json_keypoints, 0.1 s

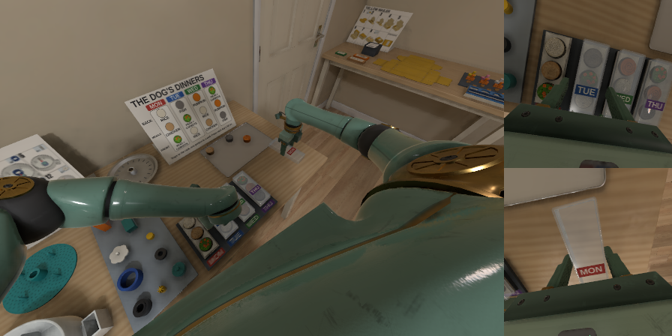R 460 -468 62, 0 0 -100, 28 -96 0, 58. L 338 -56 91, 35 7 -93, 21 -98 0, 69. Base. Camera 94 -41 637, 50 -32 -80, -54 -84 0
{"right": {"points": [459.3, -467.4, 181.7, 448.7, -430.2, 61.6, 470.6, -505.4, 61.9]}, "left": {"points": [296.1, -64.4, 203.0, 347.8, -99.3, 91.2, 328.8, -12.1, 90.8]}, "base": [0.0, 0.0, 0.000]}

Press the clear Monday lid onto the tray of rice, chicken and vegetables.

{"right": {"points": [449.5, -430.4, 205.1, 440.4, -397.7, 85.1, 458.9, -463.4, 85.2]}, "left": {"points": [301.1, -38.2, 245.0, 349.6, -72.6, 131.6, 329.8, 14.4, 131.9]}, "base": [0.0, -0.1, 0.000]}
